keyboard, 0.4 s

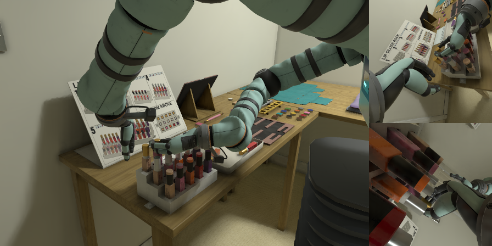R -71 322 664, -74 19 64, -66 -3 -75, 19, tips 14 23 105, 19 54 106, 4 55 105. L -131 292 556, 0 100 0, 6 0 -100, 21, tips 13 -22 104, 18 -56 105, 4 -56 105. Base. Camera 466, 0 37 93, 100 0 0

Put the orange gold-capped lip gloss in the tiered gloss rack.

R> z5 thumb -1 0 0 index 0 2 0 middle 0 1 0
